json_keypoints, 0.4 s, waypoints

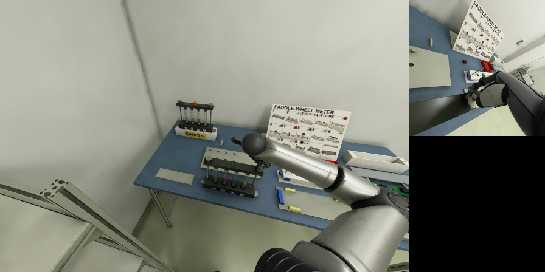R 356 -391 1056, 1 0 -100, 4 -100 0, 0, tips 26 45 97, 21 48 105, -1 50 105, -8 36 47. Base. Head -24 40. Camera 130 -43 1511, 70 -31 -64, -41 -91 0
{"arm": {"points": [355.4, -390.7, 1176.0, 356.1, -381.0, 1056.0, 356.8, -400.9, 1056.0], "thumb": [25.7, 45.1, 97.5], "index": [20.8, 48.1, 105.2], "middle": [-0.7, 50.3, 105.1], "ring": [-8.3, 36.5, 46.7]}, "base": [0.0, 0.0, 0.000], "head": [-0.420, 0.696]}

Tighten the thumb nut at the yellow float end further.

{"arm": {"points": [353.5, -386.0, 1175.8, 354.7, -376.1, 1055.8, 354.3, -396.1, 1055.9], "thumb": [17.2, 55.9, 91.5], "index": [16.5, 32.3, 98.2], "middle": [4.4, 33.2, 97.1], "ring": [-8.3, 36.1, 47.0]}, "base": [0.1, 0.0, 0.000]}
